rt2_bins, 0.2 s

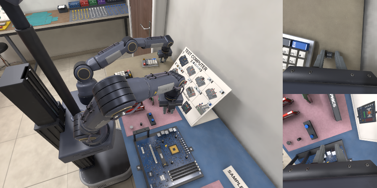R 463 -198 132, 0 0 -100, 97 -25 0, 29. L 691 385 14, 2 27 -96, 100 -8 0, 28. Base. Camera 206 -588 770, 18 64 -74, 95 -30 -2

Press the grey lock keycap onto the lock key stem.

0 128 128 128 128 128 128 189 128 128 128 128 128 128 217 128 128 128
